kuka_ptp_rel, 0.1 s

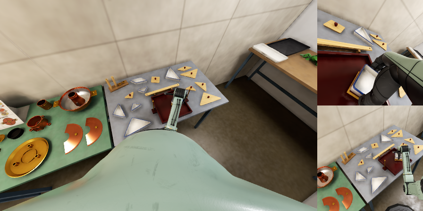R joints 18 14 100 -3 -78 5, 644 -172 887, 0 0 -100, 92 -40 0, 84, tips 20 5 149, 27 108 150, 5 108 150, -16 108 145. Torso joints 680. Base. Camera 100 -1 1646, 53 -1 -84, -1 -100 0

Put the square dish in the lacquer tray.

PTP_REL {A1 0.00, A2 -0.17, A3 -0.31, A4 0.04, A5 0.51, A6 -0.06}
GRIP(69.6)
